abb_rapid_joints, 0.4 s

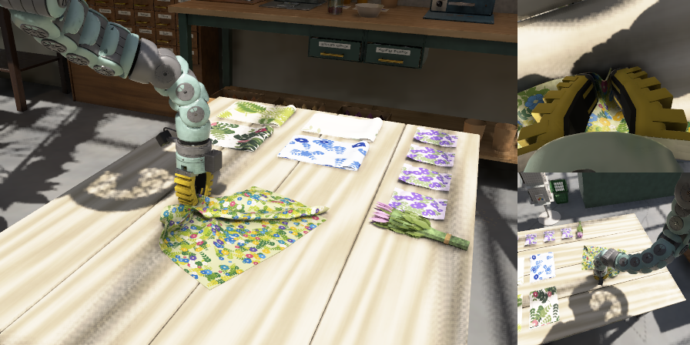R joints 27 -3 -25 17 -56 -23 43, 473 94 13, -2 0 -100, 78 63 -1, 16. Torso joints 769. Camera 233 -797 513, 35 83 -44, 92 -39 2
MoveAbsJ [26.6,-3.3,-25.3,17.0,-56.0,-22.6,43.1], vmax, fine, tool0;
g_MoveTo 15.6;
Set_torso [768.5];

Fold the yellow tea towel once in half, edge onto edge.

MoveAbsJ [26.8,-3.8,-24.9,17.5,-54.8,-22.4,40.9], vmax, fine, tool0;
g_MoveTo 5.9;
